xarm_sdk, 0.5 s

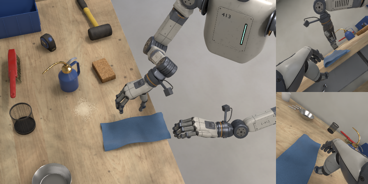R 470 -228 69, 18 -8 -98, 65 -73 18, 63, tips 15 10 125, 21 87 126, 4 88 125, -12 88 122, -27 92 108. L 442 -31 14, 41 -68 -60, -31 52 -80, 44, tips 15 -17 125, 21 -76 125, 4 -76 125, -13 -77 122, -27 -79 109. Camera 1385 273 1436, -56 -29 -77, -47 88 1
right.set_servo_cartesian([470.3, -228.2, 68.7, 169.4, -4.6, 42.6])
right.set_gripper_position(556)
right.move_thumb(15.2, 9.5, 124.5)
right.move_index(21.1, 86.8, 125.7)
right.move_middle(4.0, 87.8, 125.2)
right.move_ring(-12.4, 88.0, 121.6)
right.move_little(-27.3, 92.0, 108.2)
left.set_servo_cartesian([442.5, -31.1, 14.1, -127.1, 0.3, -149.1])
left.set_gripper_position(390)
left.move_thumb(15.0, -17.2, 124.6)
left.move_index(21.0, -76.0, 125.1)
left.move_middle(4.0, -76.4, 125.1)
left.move_ring(-12.6, -76.7, 121.6)
left.move_little(-27.4, -78.9, 109.1)

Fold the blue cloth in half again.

right.set_servo_cartesian([421.1, -184.6, 72.5, 153.2, -6.7, 57.0])
right.set_gripper_position(381)
right.move_thumb(15.3, 21.3, 123.6)
right.move_index(21.1, 74.4, 124.7)
right.move_middle(4.0, 77.4, 124.3)
right.move_ring(-12.4, 76.5, 121.6)
right.move_little(-27.5, 78.9, 109.2)
left.set_servo_cartesian([442.4, -30.9, 14.1, -127.1, 0.3, -149.1])
left.move_thumb(15.0, -16.3, 124.2)
left.move_middle(4.6, -76.9, 125.6)
left.move_ring(-12.9, -76.6, 121.8)
left.move_little(-27.3, -78.9, 109.1)
